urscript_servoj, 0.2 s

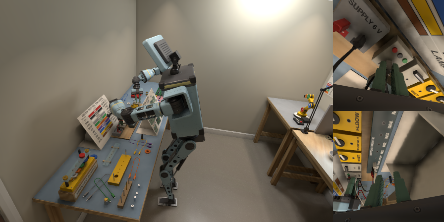R joints 102 67 -103 105 122 -67 -87, 388 -270 176, -23 55 -80, -92 -38 1, 21. L joints 83 2 -83 59 80 -83 -92, 485 -35 68, -20 -13 -97, 53 -85 0, 11. Torso joints 475. Base. Camera 53 1298 995, 3 -87 -49, -99 -8 8
servoj([1.7782, 1.1744, -1.7974, 1.8376, 2.1279, -1.1674, -1.5136]) # right
rq_move(206) # right
servoj([1.4441, 0.0313, -1.4435, 1.0357, 1.3890, -1.4526, -1.6103]) # left
rq_move(229) # left
set_torso([0.475])
set_base([0.000, 0.000, 0.0000])

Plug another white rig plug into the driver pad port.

servoj([1.7823, 1.1770, -1.7955, 1.8420, 2.1270, -1.1687, -1.5103]) # right
servoj([1.4446, 0.0392, -1.4409, 1.0538, 1.3858, -1.4532, -1.5926]) # left
rq_move(206) # left
set_base([0.000, 0.000, 0.0002])
